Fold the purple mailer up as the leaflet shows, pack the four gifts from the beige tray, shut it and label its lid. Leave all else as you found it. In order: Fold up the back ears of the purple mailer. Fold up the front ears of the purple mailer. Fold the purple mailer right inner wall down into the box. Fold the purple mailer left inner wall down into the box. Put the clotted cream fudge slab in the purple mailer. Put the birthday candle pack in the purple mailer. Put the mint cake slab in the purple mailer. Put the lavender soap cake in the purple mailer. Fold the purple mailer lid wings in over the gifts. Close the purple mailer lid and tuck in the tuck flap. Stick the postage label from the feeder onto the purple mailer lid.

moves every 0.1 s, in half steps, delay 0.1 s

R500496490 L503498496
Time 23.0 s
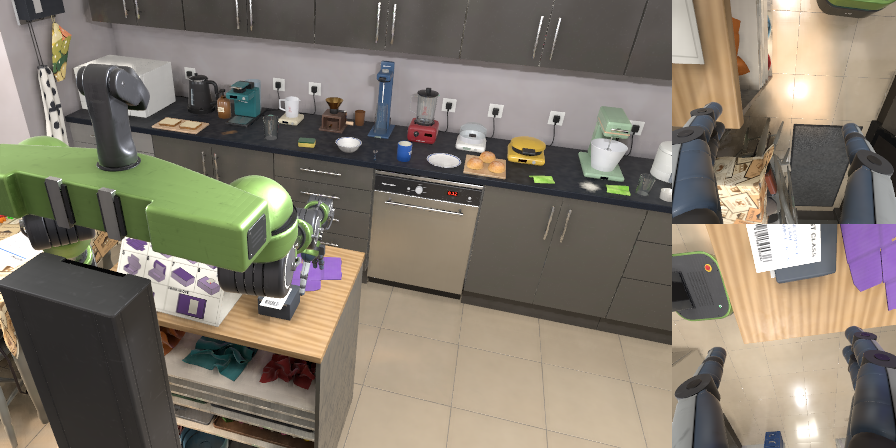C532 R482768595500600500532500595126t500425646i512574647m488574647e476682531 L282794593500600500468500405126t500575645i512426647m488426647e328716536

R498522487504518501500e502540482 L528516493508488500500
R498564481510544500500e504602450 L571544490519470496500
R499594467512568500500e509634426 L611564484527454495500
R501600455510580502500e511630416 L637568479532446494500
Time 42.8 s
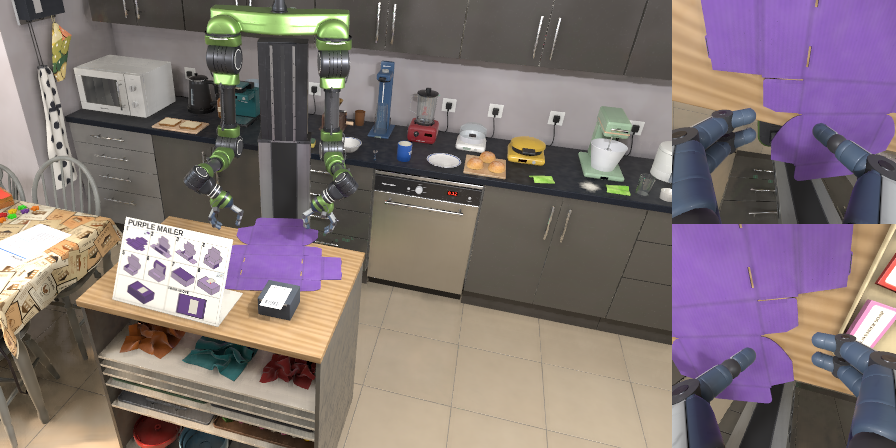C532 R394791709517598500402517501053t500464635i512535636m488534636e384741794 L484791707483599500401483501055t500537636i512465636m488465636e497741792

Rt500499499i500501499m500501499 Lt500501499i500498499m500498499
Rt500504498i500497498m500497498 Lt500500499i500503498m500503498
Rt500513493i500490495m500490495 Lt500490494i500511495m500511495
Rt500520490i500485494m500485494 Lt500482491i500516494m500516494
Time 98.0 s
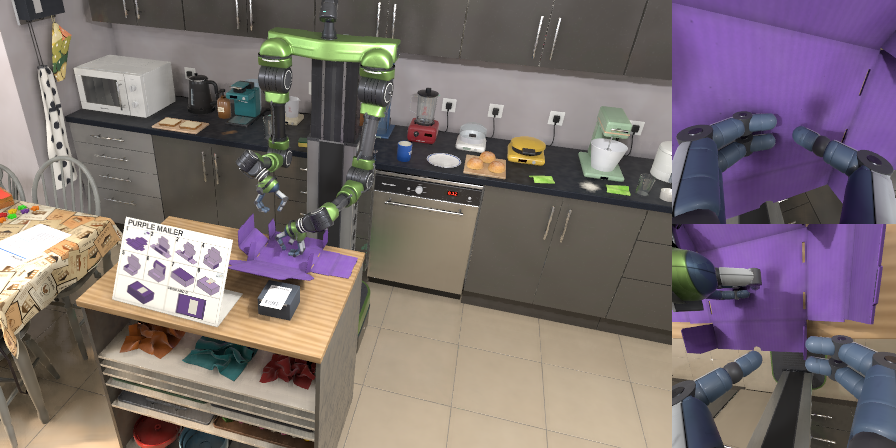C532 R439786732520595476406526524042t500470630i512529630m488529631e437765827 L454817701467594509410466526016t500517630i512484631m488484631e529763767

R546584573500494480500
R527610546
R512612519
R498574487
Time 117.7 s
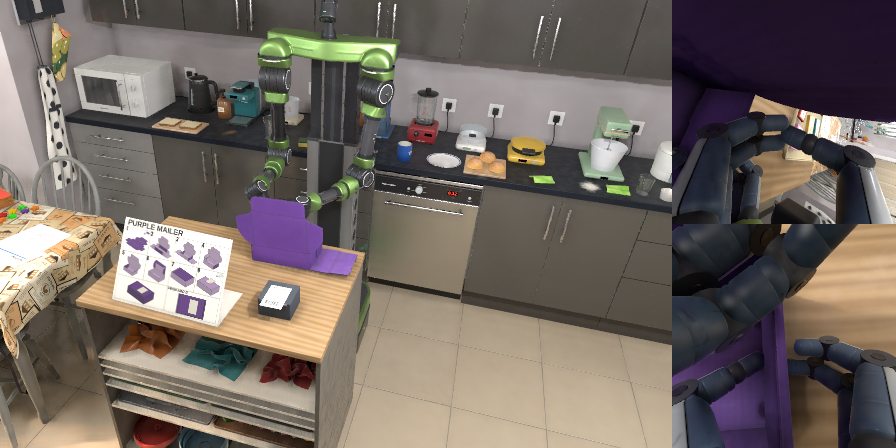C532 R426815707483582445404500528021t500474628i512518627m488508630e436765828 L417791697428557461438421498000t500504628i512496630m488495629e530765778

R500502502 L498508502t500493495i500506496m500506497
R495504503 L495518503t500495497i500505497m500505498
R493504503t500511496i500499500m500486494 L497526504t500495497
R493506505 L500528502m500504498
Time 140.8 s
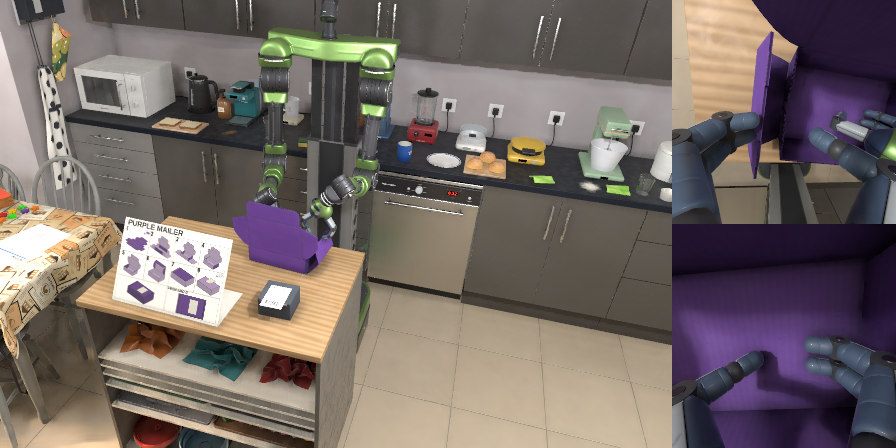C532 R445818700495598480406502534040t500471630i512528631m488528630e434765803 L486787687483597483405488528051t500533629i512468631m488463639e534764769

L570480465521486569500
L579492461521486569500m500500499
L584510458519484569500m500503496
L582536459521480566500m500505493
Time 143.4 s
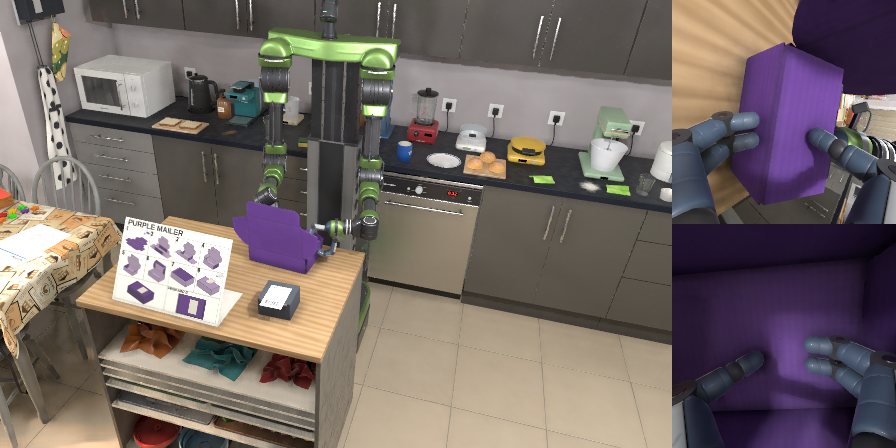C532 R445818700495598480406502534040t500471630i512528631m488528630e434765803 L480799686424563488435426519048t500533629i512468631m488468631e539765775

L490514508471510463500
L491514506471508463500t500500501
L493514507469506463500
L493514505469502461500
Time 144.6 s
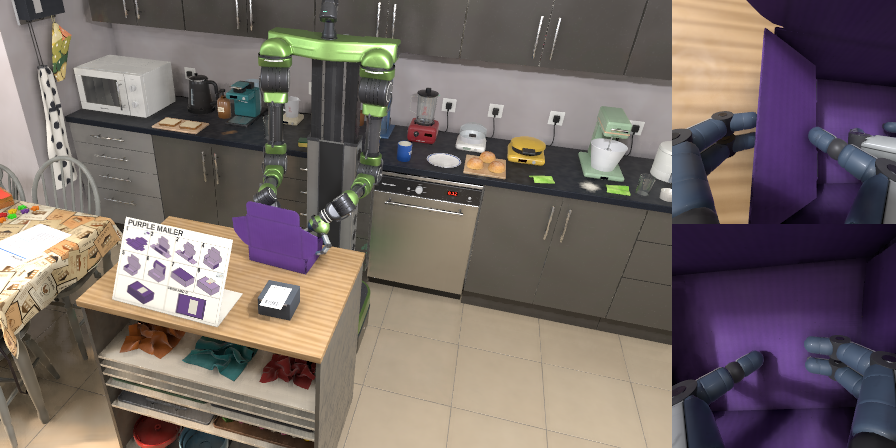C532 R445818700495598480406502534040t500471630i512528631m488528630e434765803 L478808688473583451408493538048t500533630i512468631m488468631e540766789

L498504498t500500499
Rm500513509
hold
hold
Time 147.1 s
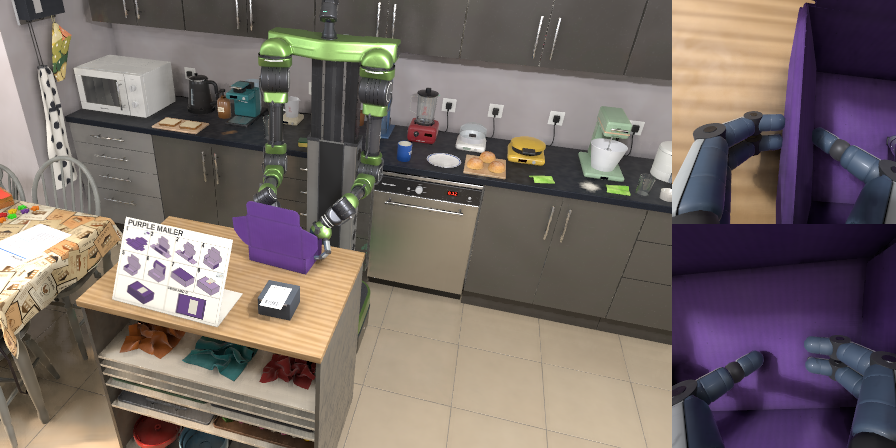C532 R445818700495598480406502534040t500471630i512528631m488528630e434765803 L483814686480582446406499534025t500535629i512493631m488493631e541766790

Lt500488496
Lt500490497i500506497m500506497
Lm500506497
R499522506t500502500i500498500m500509508 Lt500491497m500507497
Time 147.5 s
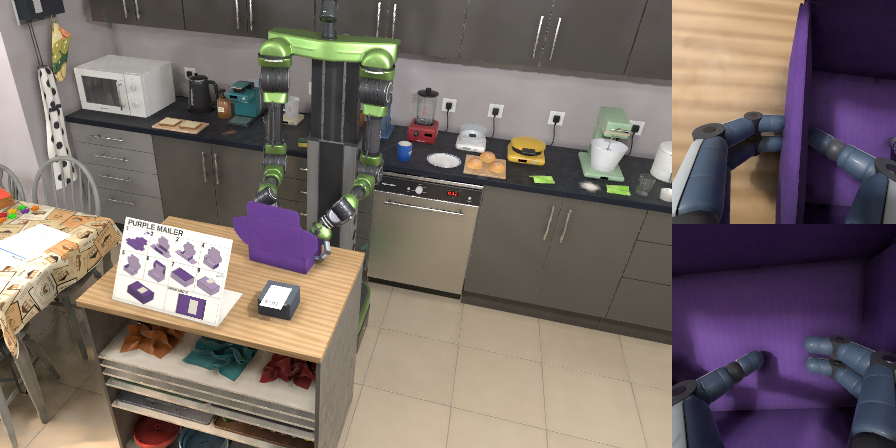C532 R445818700495598480406502534040t500471630i512528631m488528630e434765803 L482815685480582446406500534019t500530628i512494629m488493629e541766790

R501486506t500506500i500495500m500497503 Lt500489496i500507497m500508497
R504434503i500495500m500495502
R519388496495502493500t500506500i500495500m500494500 Lt500488496i500507497
R538358483492504490500t500506500i500495500m500492498 Lt500489496
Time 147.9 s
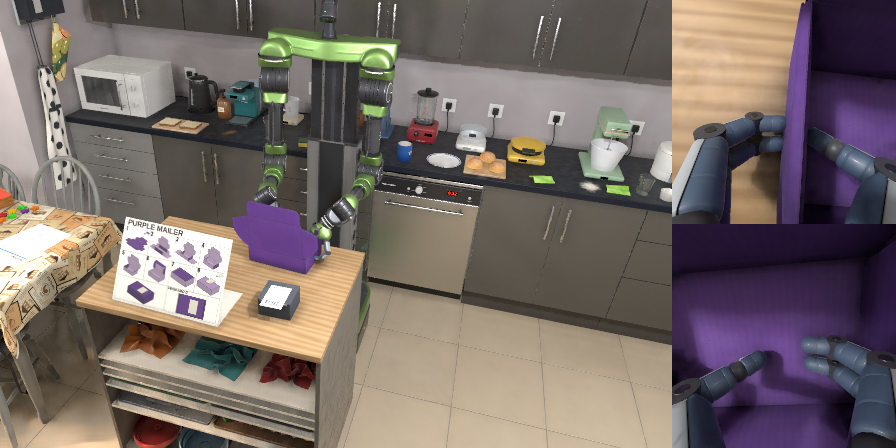C532 R445815700495598480406502533033t500475630i512524631m488527633e434765803 L483815685481582446406500534017t500529628i512495629m488494629e541766790

R553378472484510480500t500506500i500495500m500493499
R559416459474516468500t500506500i500495500m500494499
R559450453466522458500t500506500i500495500m500494500
R555470450462526454500t500506500i500495500m500494500
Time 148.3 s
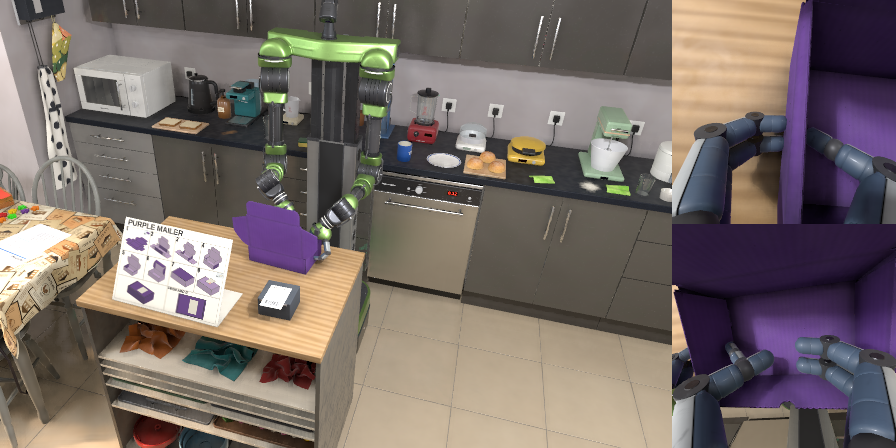C532 R453795696504596472408514537019t500482630i512519631m488519631e434764802 L483815685481582446406500534016t500528628i512495629m488495629e541766790

R553476450461526451500t500506500i500495500m500495500
R551480449459526451500t500506500i500495500m500494500
R551482449459528451500t500506500i500495500m500494500
R553484450459528451500t500506500i500495500m500494500
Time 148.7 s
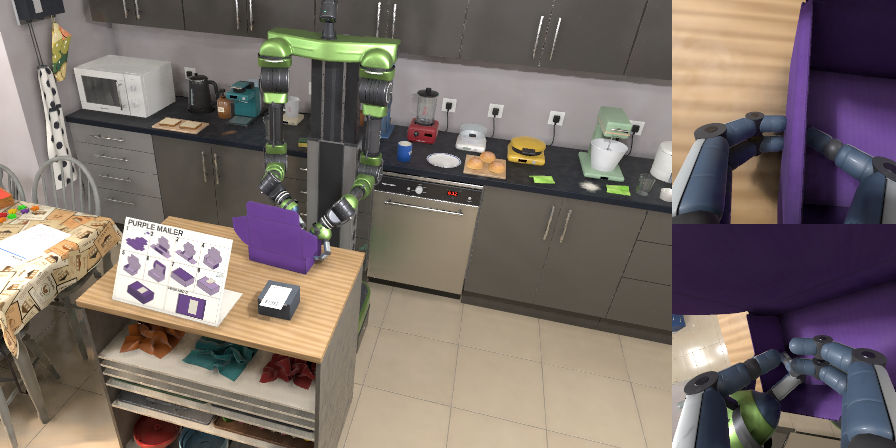C532 R463790686523584451423547543006t500489630i512513631m488512631e434765807 L483815685481582446406500534016t500528628i512495629m488495629e541766790

R568490446462526456500i500495500m500494500
R587500442467524461500i500495500
R586516450477518473500t500501499i500499499m500499499
R568530465t500503497i500498498m500497497
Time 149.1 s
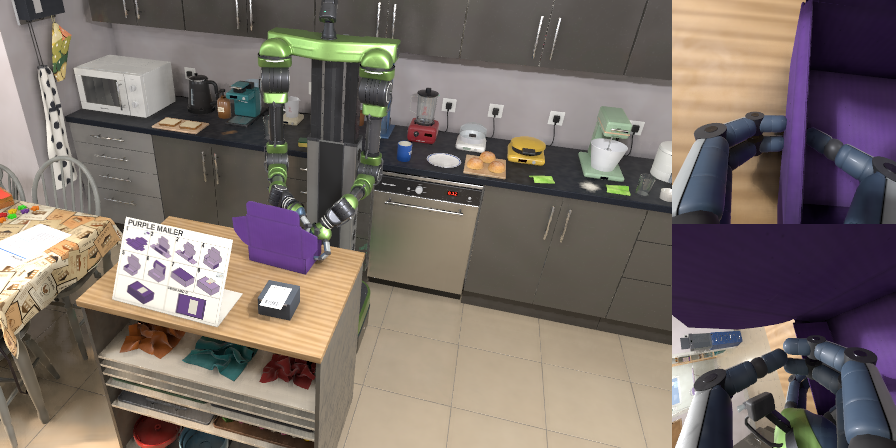C532 R475787676534563430445574539000t500495630i512507631m488506631e435765808 L483815685481582446406500534016t500528628i512495629m488495629e541766790

R540528484t500506495i500496497m500495496
R520516494t500511491i500491495m500491494
Rt500510493i500492496
Rm500492496
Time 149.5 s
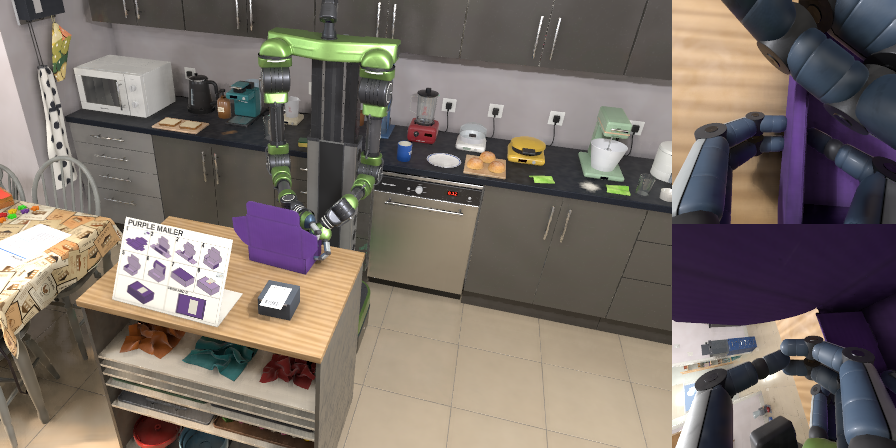C532 R484791671535557426451579538000t500498627i512505629m488504629e437765804 L483815685481582446406500534016t500528628i512495629m488495629e541766790

Rt500507495i500495497m500493497
Rt500506496m500494497
R500502502i500496498
R497510504 L497504504
R493520505t500506496m500495497
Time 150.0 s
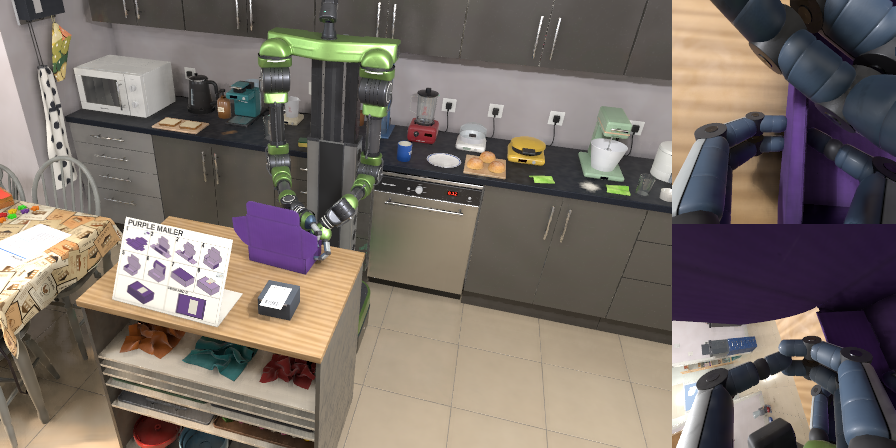C532 R484791671535557426451579538000t500499627i512504629m488503629e437765804 L483815685481582446406500534016t500528628i512495629m488495629e541766790

R491526506 L495506505
R491528506
R491528504t500505497m500496498
R493528505i500497498
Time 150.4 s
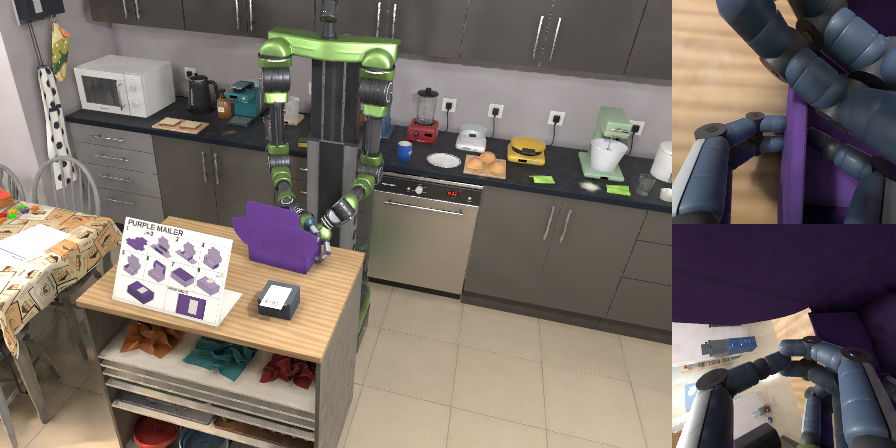C532 R483794672535557426451579538000t500498627i512504629m488500628e437765804 L483815685481582446406500533014t500526628i512495629m488495629e541766790

R493526503t500505497i500497499 Lm500507496
Rt500505497i500498499m500501500 Lt500494497
Lt500496498i500507497m500508496
Rt500505498m500503501 Lt500495499i500510497m500511496
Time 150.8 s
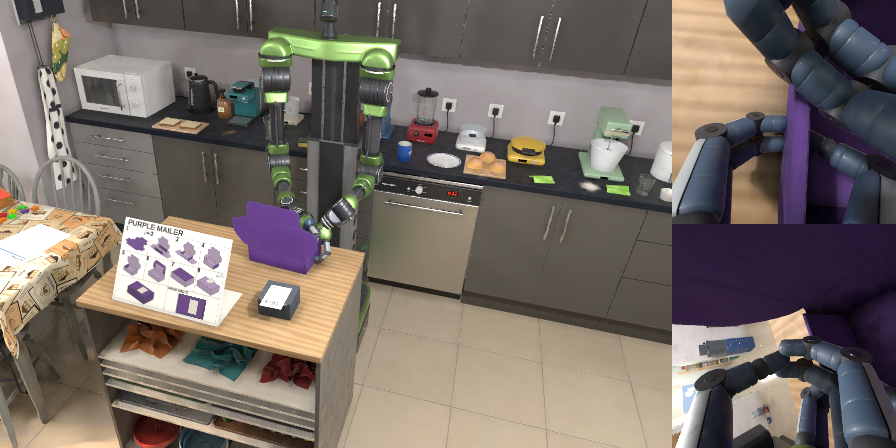C532 R482795672534558426451578539000t500497627i512504629m488497627e437764804 L483815685481582446406500533008t500520625i512496629m488495629e541766790

hold
hold
Rt500505498i500498499 Lt500495498i500510496m500510495
R500518500t500504498
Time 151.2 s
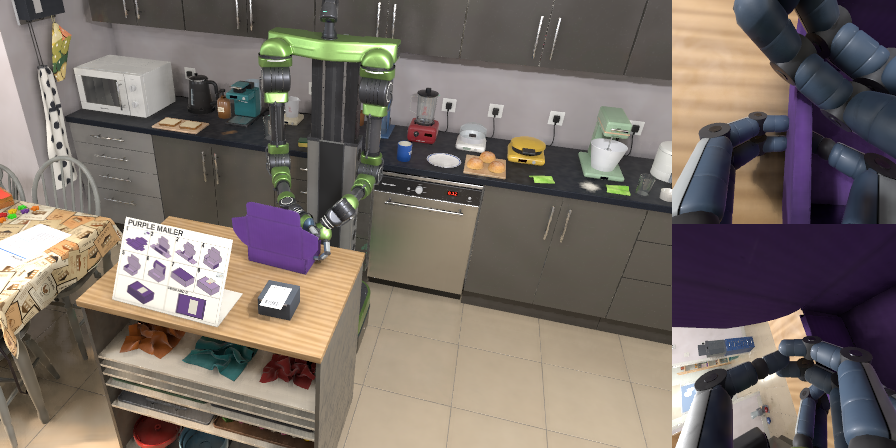C532 R482795672534559426451578539000t500497628i512504629m488498627e437765804 L483815685481582446406500533005t500520626i512497630m488498629e541766790

Rm500503501 L498500500500500500500t500495498i500510495
hold
hold
L496502499
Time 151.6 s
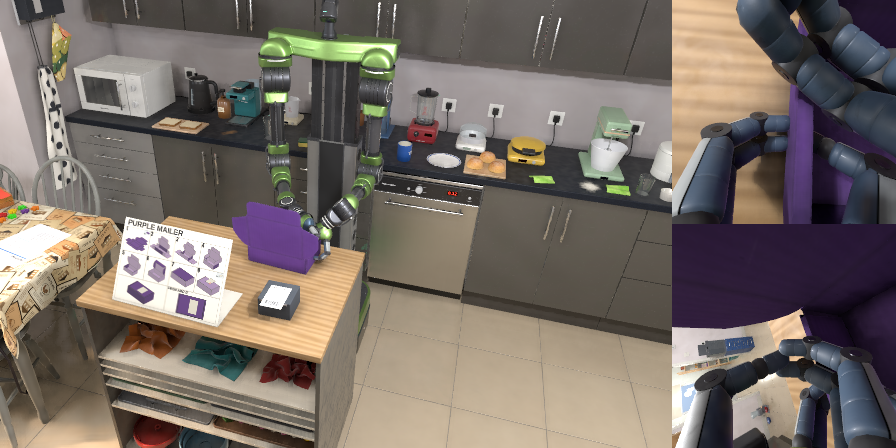C532 R482795672534559426451578539000t500496628i512504629m488498628e437765804 L483815685481582446406500533005t500520627i512498630m488499630e541766790

L498500498
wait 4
L500502498
hold
hold
hold
R492482511500496502500t500503498i500500499m500504501 Lt500496499i500505497m500505497
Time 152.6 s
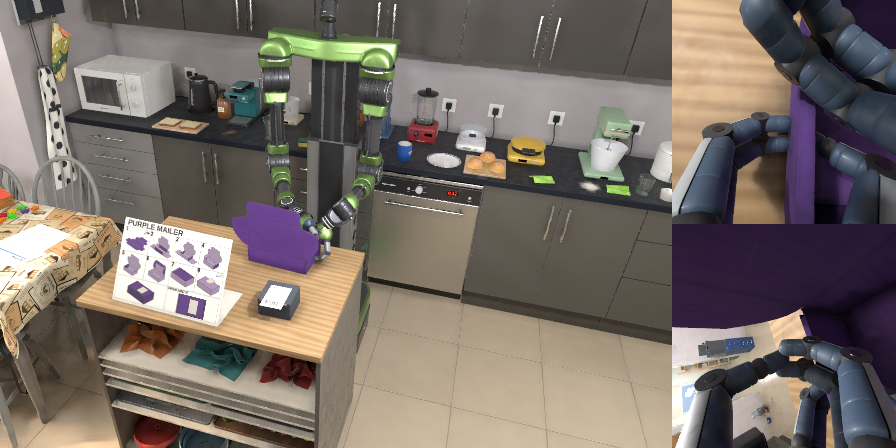C532 R482795672534558426451578539000t500496628i512504629m488498628e437765804 L483815685481582446406500533005t500521627i512500630m488500629e541766790

R479448522505494507500t500493501i500508501m500513503 Lt500499500i500501500m500501500
R452436543511490515500t500485501i500516501m500518502 Lt500501500i500499500m500499500
R424442564520486520500t500476502i500521501m500520501 L498496502t500502500i500497500m500497500
R404466582527484526500t500480501i500518501m500518501 L495466505502502498500t500503500i500496500m500496500
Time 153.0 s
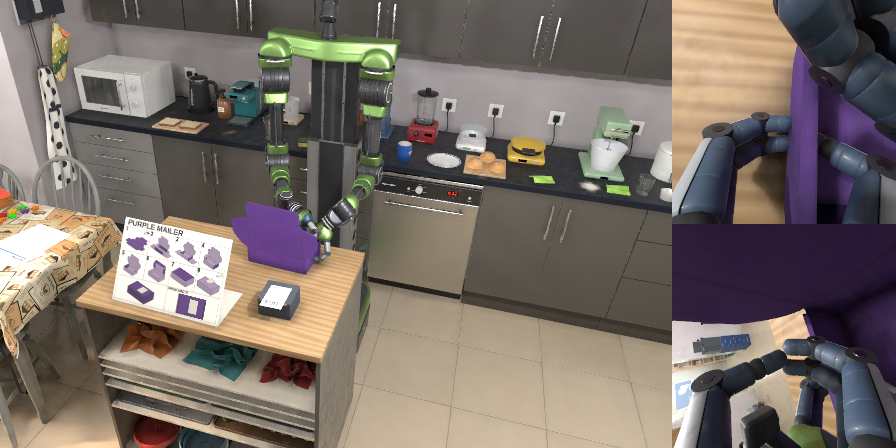C532 R479789675535562429447575539001t500491628i512510630m488508630e436765807 L483815685481582446406500533006t500523627i512499630m488499630e541766790

R394478589531484529500m500514500 L492428509507502497500t500506500i500490500m500490500
R392486590532484531500 L494398507515502497500t500513509i500479500m500479500
R395488587532482531500m500504500 L505388505525500497500
R412490572527484526500 L529396506535500501500t500506504i500482501m500482501
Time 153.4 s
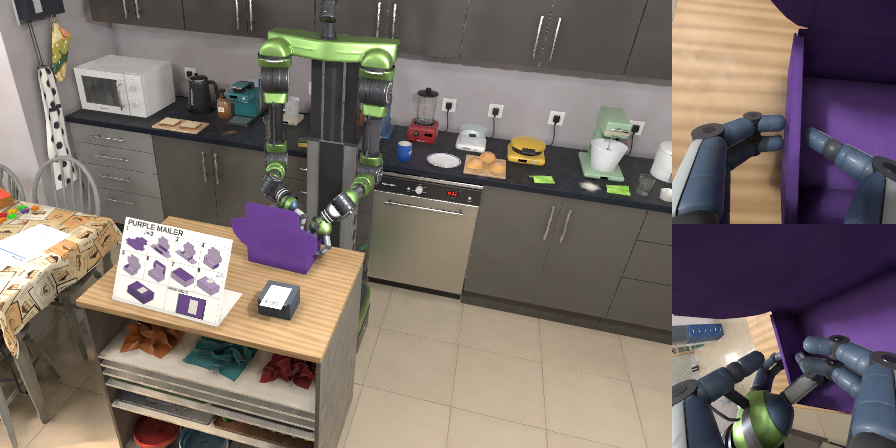C532 R463785689530577443432559544038t500472630i512527631m488526630e434766814 L482806686481584449406499534023t500529629i512490630m488490629e540766788

R434492556520488520500 L553410509541502508500t500499496i500490501
R460496535514494513500 L562434508536502513500t500495495
L556456507527502516500t500494496
L537476508
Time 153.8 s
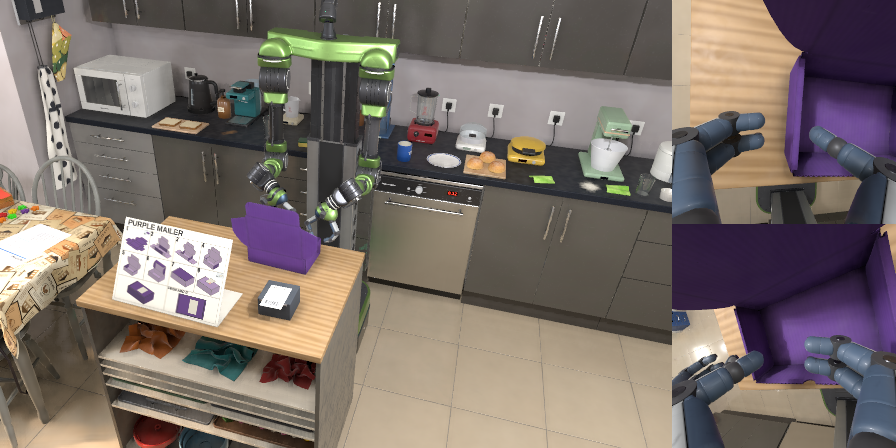C532 R450784699523587456422544545039t500471630i512528631m488528631e434766815 L489791687477592467407489534044t500534631i512473631m488473630e538765780

hold
hold
hold
hold
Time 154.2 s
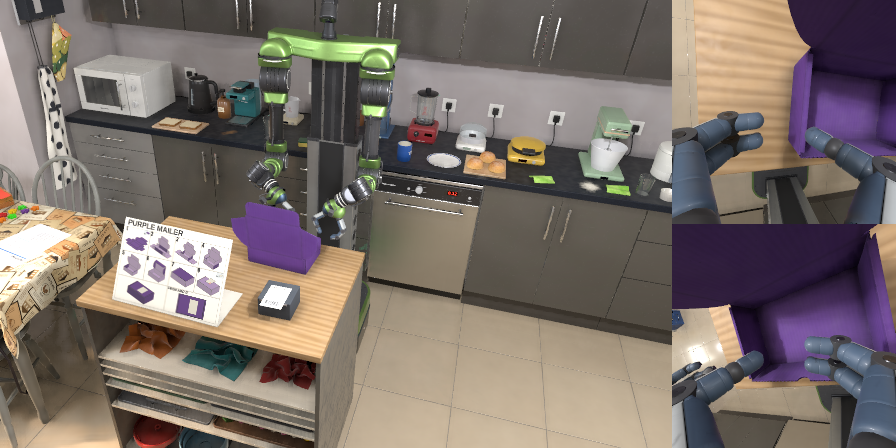C532 R449784700522588457422542546039t500471630i512528631m488528631e434766815 L493788688473592473407482534040t500529629i512472631m488472630e538765778

hold
L502500502
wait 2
R443500507503496507500
R388504510507494516500
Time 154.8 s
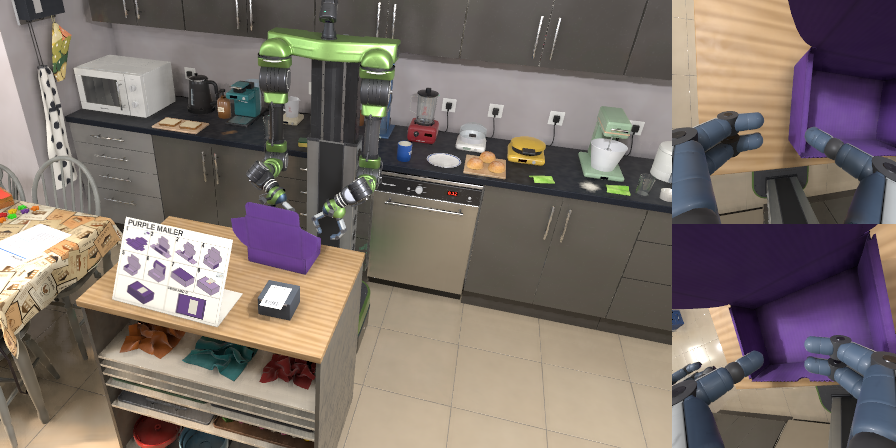C532 R449784700522588457422542546039t500471630i512528631m488528631e434766815 L493788688473593473407483533040t500529629i512472631m488472630e538765778

R344506513510494520500
R332506515512494523500
R329506518512492523500
R329506518512492523500
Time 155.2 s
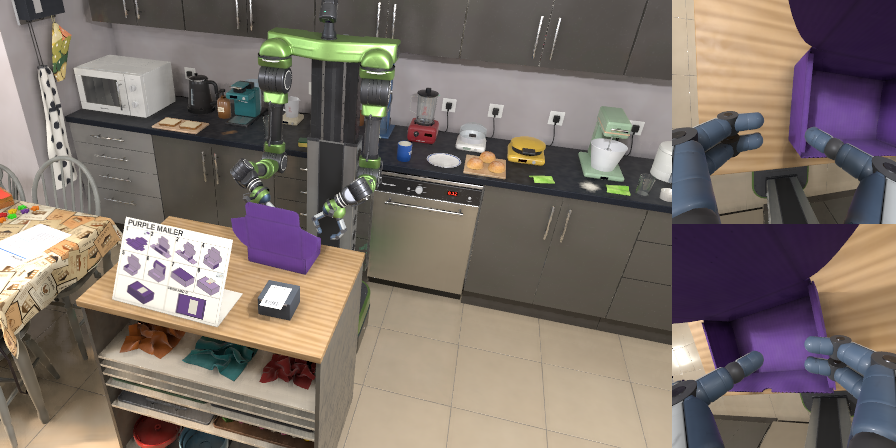C532 R428785701515591462416533544039t500471630i512528631m488528631e431765809 L493788688473593473407483533040t500529629i512472631m488472630e538765778

R329506518512492523500
R327506516511494525500
R327506516511494525500
R327506518513492525500
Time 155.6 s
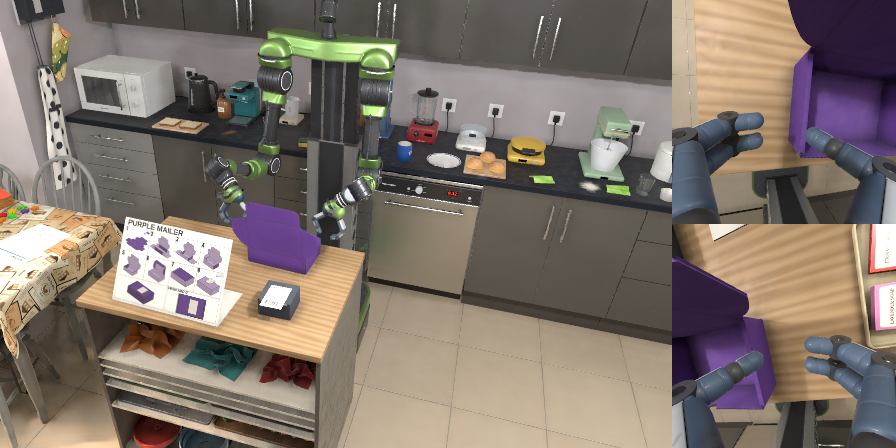C532 R399786704505594468411519542039t500471630i512528631m488528631e423763800 L493788688473593473407483533040t500529629i512472631m488472630e538765778

R329506518514492523500
R329506516514492523500
R329506516511494525500
R336504516511494525500
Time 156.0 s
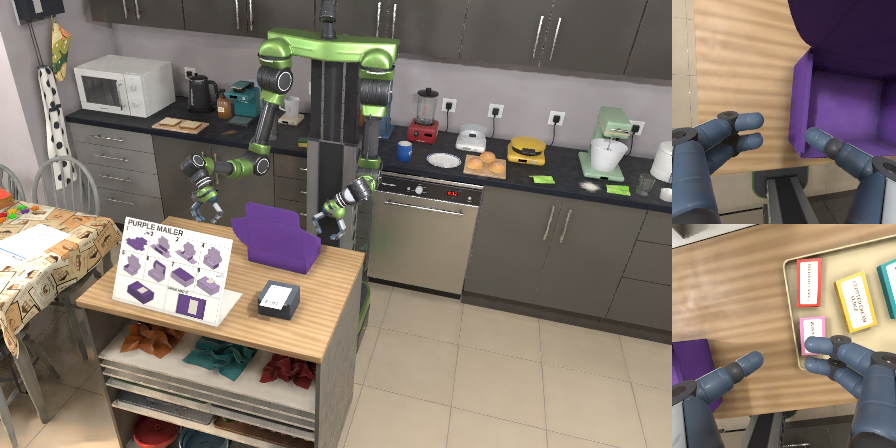C532 R370788706494596474408504538039t500471630i512528631m488528631e411759791 L493788688473593473407483533040t500529629i512472631m488472630e538765778

R364502515508494520500
R400500510507496516500
R443500507
hold
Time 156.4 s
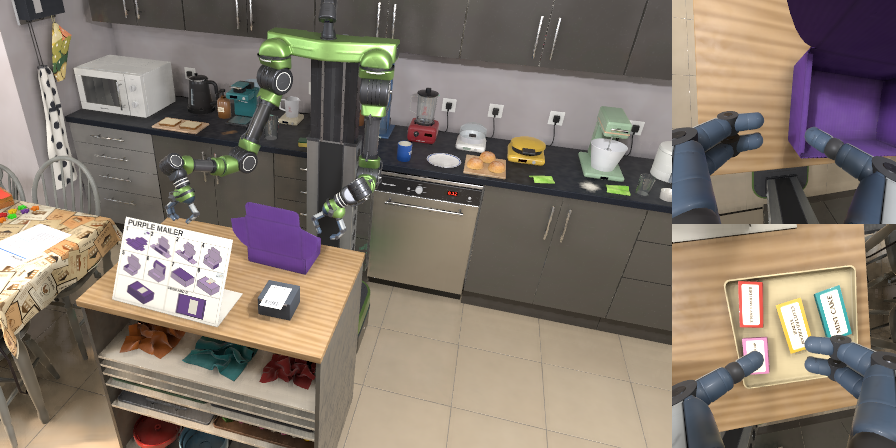C532 R345789709484596479407492535039t500471630i512528631m488528631e399752785 L493788688473593473407483533040t500529629i512472631m488472630e538765778

hold
hold
R502498502
hold
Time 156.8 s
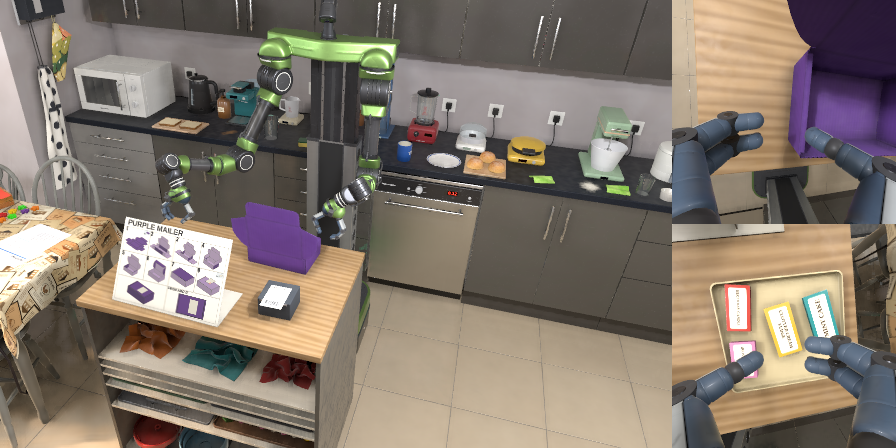C532 R342789709482596480407490535039t500471630i512528631m488528631e397751784 L493788688473593473407483533040t500529629i512472631m488472630e538765778

Rt500498502i500502502m500502502
Rt500487510i500511510m500512510
Rt500471516i500528516m500528516
Rt500462514i500535514m500535514
Rt500468507i500530507m500530507
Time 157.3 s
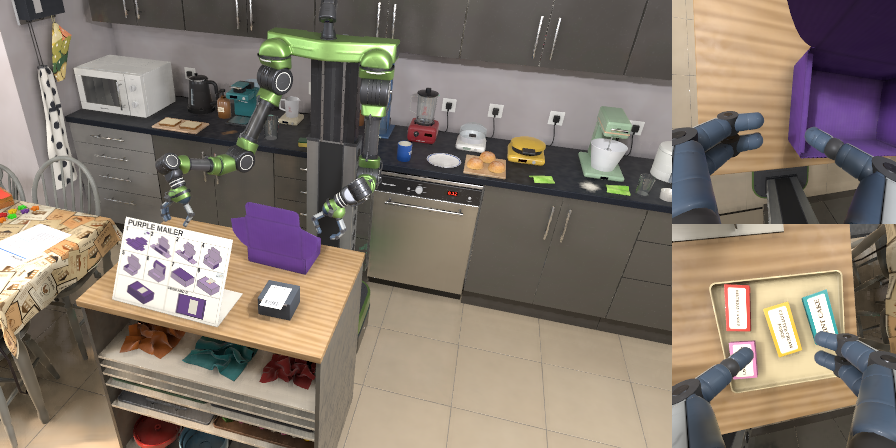C532 R342789709482596480407490535078t500452643i512547644m488547644e397751784 L493788688473593473407483533040t500529629i512472631m488472630e538765778

hold
Rt500492499i500510499m500510499
Rt500497499
hold
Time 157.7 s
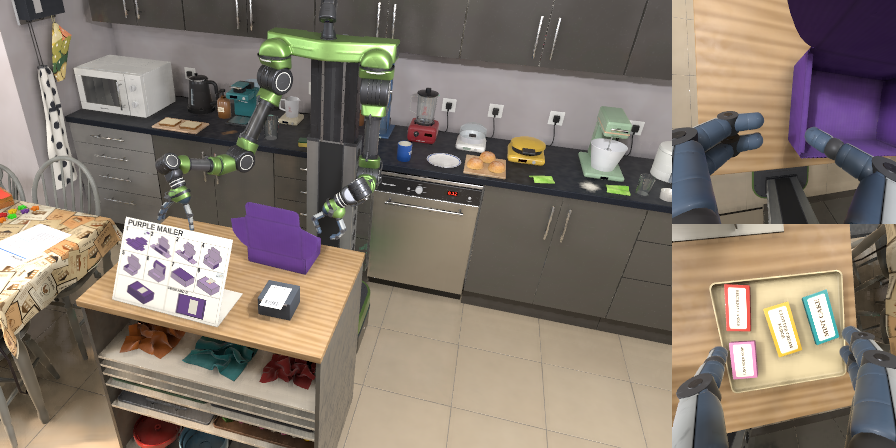C532 R342789709482596480407490535126t500426646i512572647m488572647e397751784 L493788688473593473407483533040t500529629i512472631m488472630e538765778

R500510502502498498500t500507500i500492500m500492500
R495534503507492495500t500511500i500488500m500488500
R491556502514488491500t500511500i500489500m500489500
R491570504518484489500t500510499i500490499m500490499
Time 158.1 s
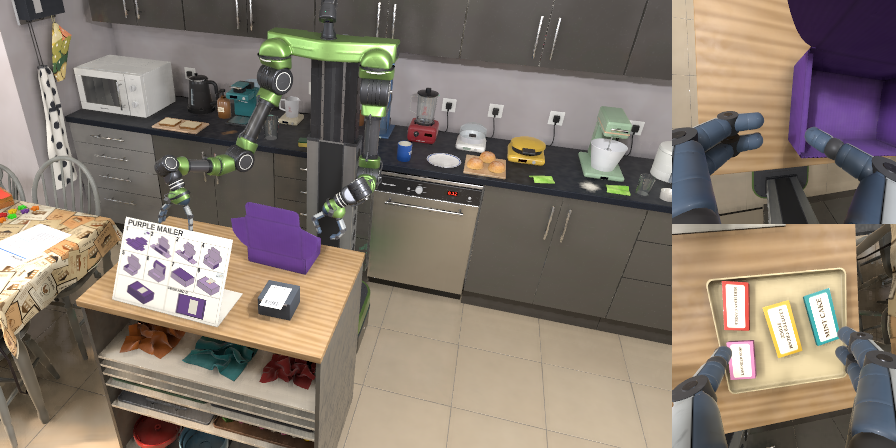C532 R341792709484597482406490532113t500434646i512564647m488563647e397751784 L493788688473593473407483533040t500529629i512472631m488472630e538765778

R491572502521482488500t500510499i500490499m500489499
R493570503519482486500t500511500i500489500m500489500
R496564501519482486500t500512500i500488500m500488500
R498560502520482484500t500512500i500488500m500487500
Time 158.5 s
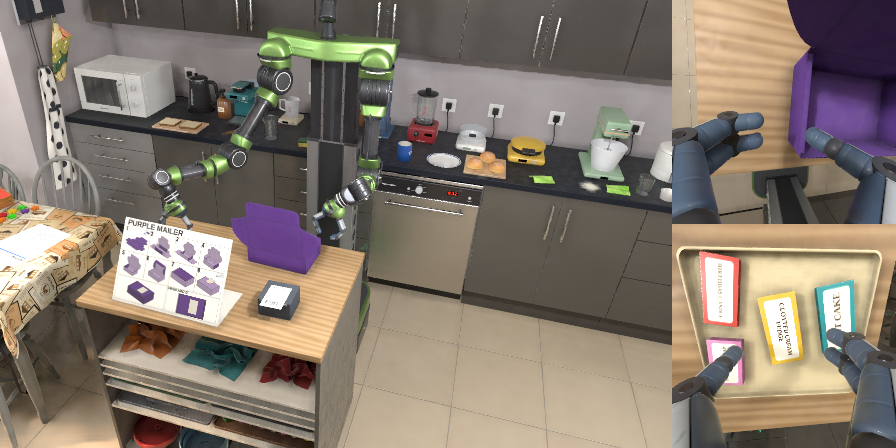C532 R339805709493599492403495522088t500446646i512552647m488551647e391745778 L493788688473593473407483533040t500529629i512472631m488472630e538765778

R500552502515486487500t500511500i500488500m500488500
R502538502t500501500i500499500m500499500
R503524505505496497500t500506500i500495500m500496500
Rt500501500i500499500m500499500
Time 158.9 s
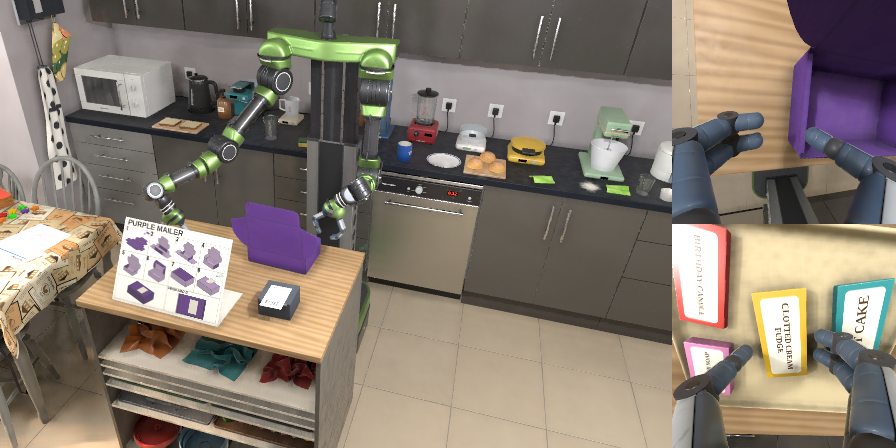C532 R339814709500600500401500514069t500456646i512542647m488541647e383734770 L493788688473593473407483533040t500529629i512472631m488472630e538765778

Rt500506500i500495500m500495500
R505504503t500510498i500491499m500491499
Rt500514498i500488499m500488499
Rt500514498i500488499m500489499
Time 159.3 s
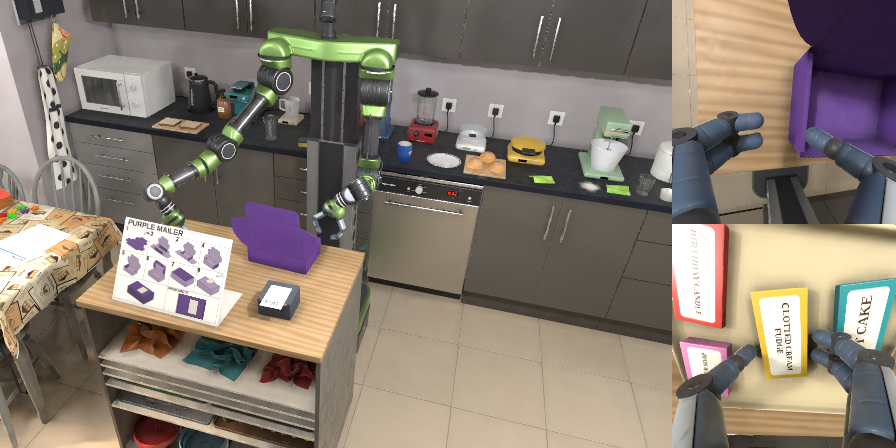C532 R339814710500600500401500514056t500463645i512537646m488536646e382732769 L493788688473593473407483533040t500529629i512472631m488472630e538765778

Rt500510499i500489499m500490499
Rt500508499i500491499m500490499
Rt500510498i500490499m500488498
Rt500511498i500490499
hold
Ri500490499
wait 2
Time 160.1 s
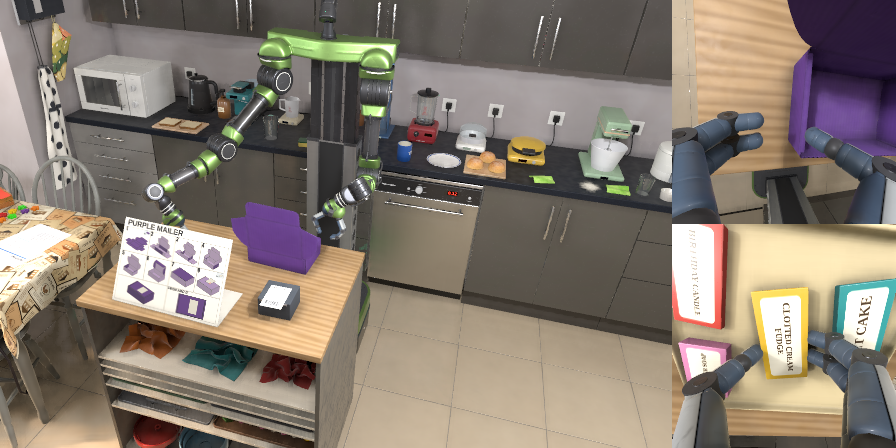C532 R339814710499600500401499514045t500469644i512532646m488531646e382732769 L493788688473593473407483533040t500529629i512472631m488472630e538765778

R505480503493506505500
R507458504488512510500
R509438504483514513500
R511428506483516515500
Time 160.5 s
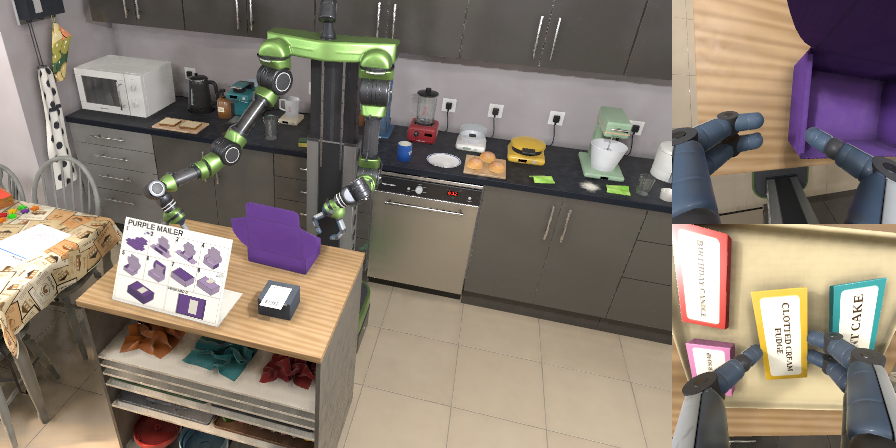C532 R339811709496600496402497518045t500469645i512531646m488531646e385738772 L493788688473593473407483533040t500529629i512472631m488472630e538765778

R525426507483518515500
R560422508479522512500
R603424507478522506500
R635434507482518498500
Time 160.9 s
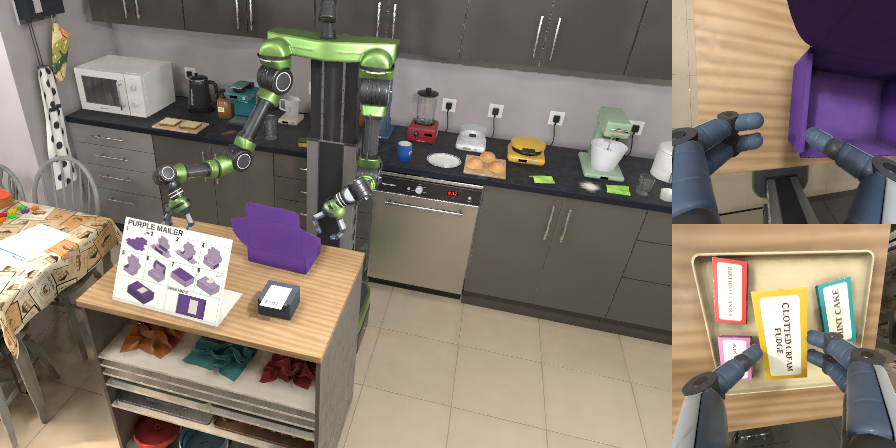C532 R345798710487598486405492529045t500469645i512531646m488531646e395749781 L493788688473593473407483533040t500529629i512472631m488472630e538765778

R654446505487512491500
R661458500495506487500
R664470495501502486500
R665480491507498485500
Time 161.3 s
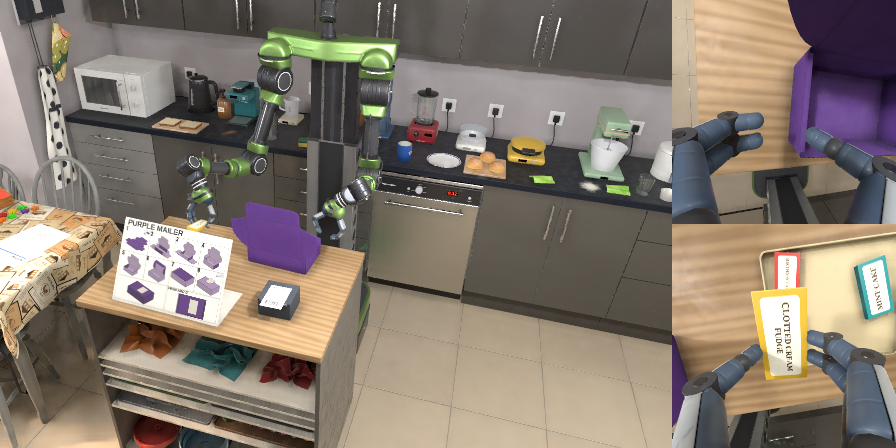C532 R369789710490598481407497536045t500469645i512531646m488531646e410758791 L493788688473593473407483533040t500529629i512472631m488472630e538765778

R666488487511494486500
R666492485517492487500
R665496480520490490500
R666500479524488493500
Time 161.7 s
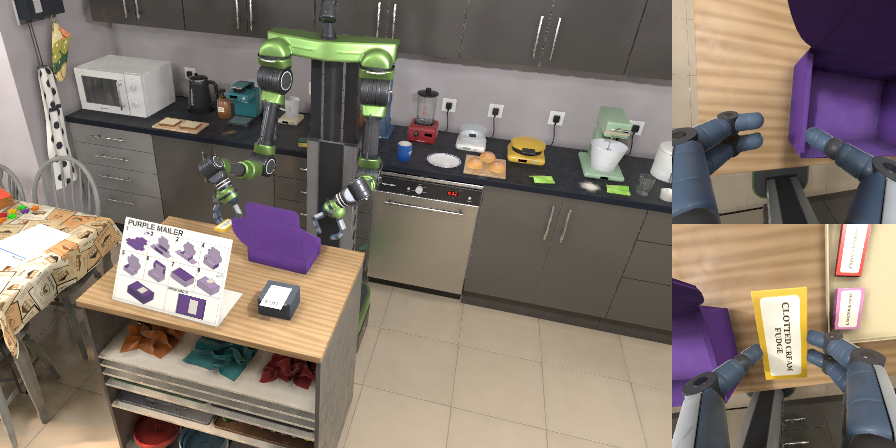C532 R397787708497599487406501533045t500469645i512531646m488531646e420761793 L493788688473593473407483533040t500529629i512472631m488472630e538765778

R664502474523488497500
R665504472517492497500
R663504470509500498500
R662502468502504498500
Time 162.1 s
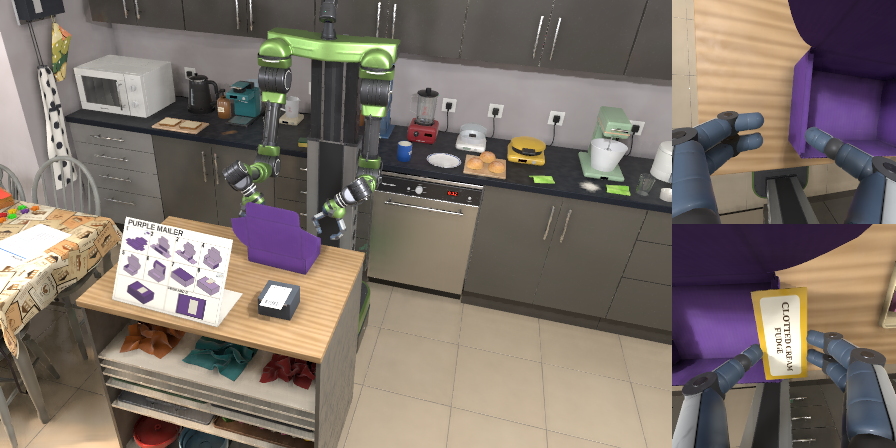C532 R425788704499600500404499528045t500469645i512531646m488531646e426761789 L493788688473593473407483533040t500529629i512472631m488472630e538765778

R652500466500506498500 L501498504
R624498470498506498500
R588498477
R547498487
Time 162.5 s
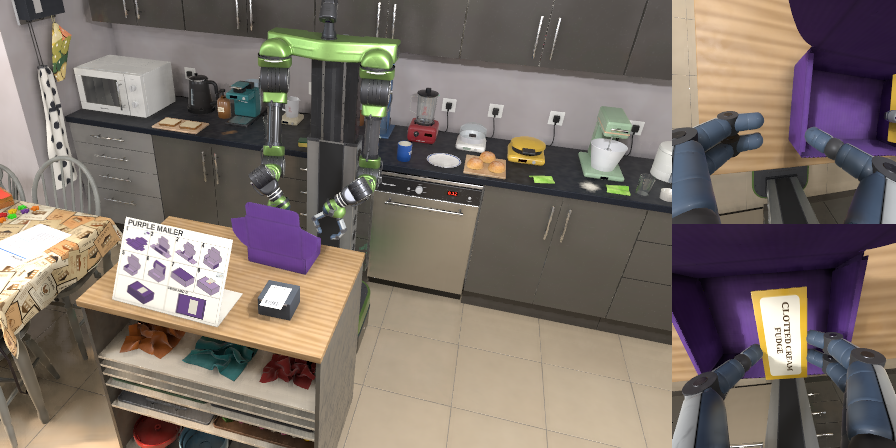C532 R449788698499600501405499531045t500469645i512531646m488531646e433760786 L493788688473593473407483533040t500529629i512472631m488472630e538765778

hold
hold
hold
hold
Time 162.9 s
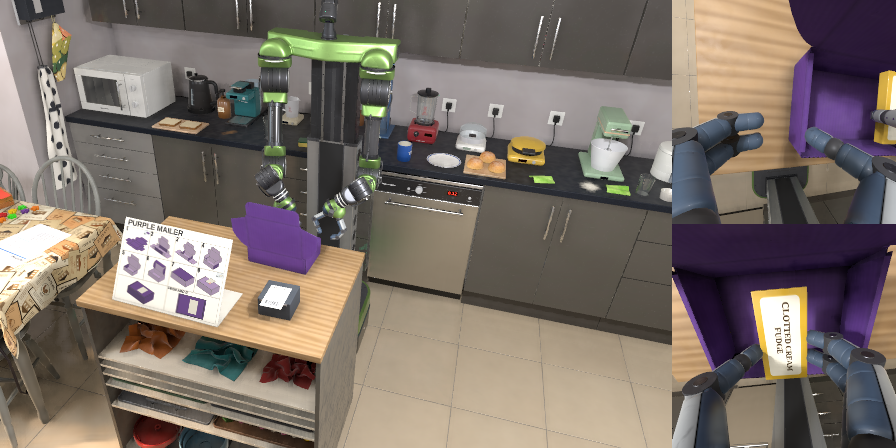C532 R453788697500600500405500532045t500469645i512531646m488531646e435759785 L493788688473593473407483533040t500529629i512472631m488472630e538765778

hold
hold
hold
R499498504
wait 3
R500530502
R498560502
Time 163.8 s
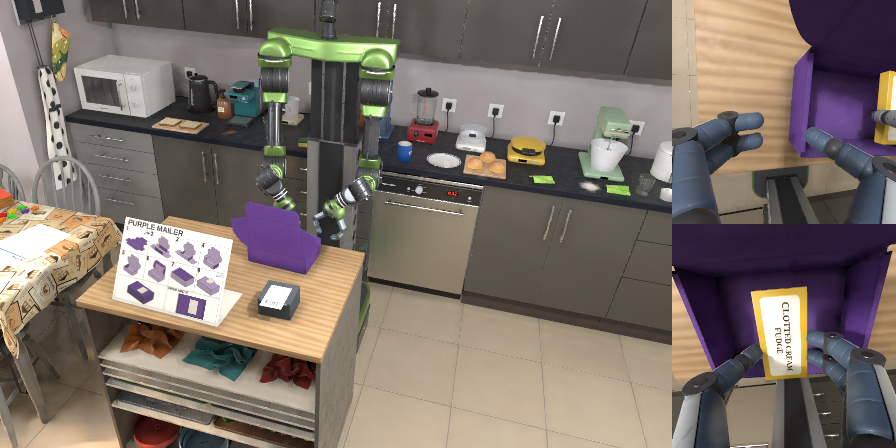C532 R453789697500600500405500532045t500469645i512531646m488531646e435760785 L493788688473593473407483533040t500529629i512472631m488472630e538765778

R497586504
R497592504
R499594504
R500590502
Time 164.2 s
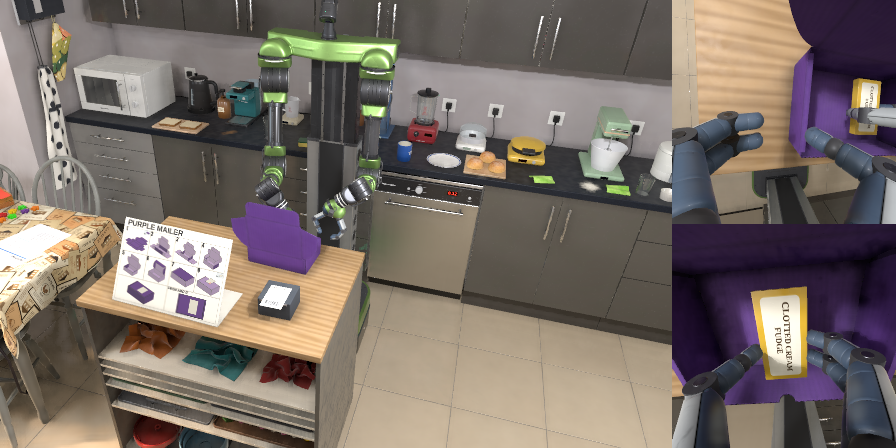C532 R453802697500600500405500531045t500469645i512531646m488531646e434761787 L493788688473593473407483533040t500529629i512472631m488472630e538765778

R500570502
R500546502
R500522502
hold
